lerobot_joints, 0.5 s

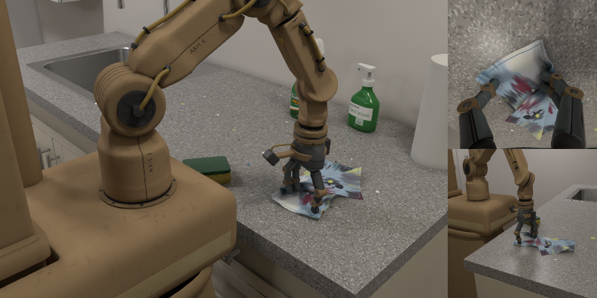R joints 19 45 104 -5 36 -103, 363 -93 15, 1 3 -100, 31 95 3, 59, tips 0 -41 122, 10 32 123, -10 32 123. Torso joints 538. Camera -255 -535 505, 60 65 -46, 73 -68 0
{"j1.pos": 18.7, "j2.pos": 45.5, "j3.pos": 103.8, "j4.pos": -5.4, "j5.pos": 35.8, "j6.pos": -103.1, "grip.pos": 55, "thumb_x.pos": 0.0, "thumb_y.pos": -41.2, "thumb_z.pos": 121.7, "index_x.pos": 9.7, "index_y.pos": 31.7, "index_z.pos": 123.2, "middle_x.pos": -9.7, "middle_y.pos": 32.1, "middle_z.pos": 123.3, "t1.pos": 538.4}

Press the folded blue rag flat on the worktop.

{"j1.pos": 17.2, "j2.pos": 45.5, "j3.pos": 104.0, "j4.pos": -5.4, "j5.pos": 35.4, "j6.pos": -101.4, "grip.pos": 73, "thumb_x.pos": 0.0, "thumb_y.pos": -51.0, "thumb_z.pos": 121.8, "index_x.pos": 9.7, "index_y.pos": 43.9, "index_z.pos": 123.2, "middle_x.pos": -9.7, "middle_y.pos": 42.1, "middle_z.pos": 123.3, "t1.pos": 538.3}
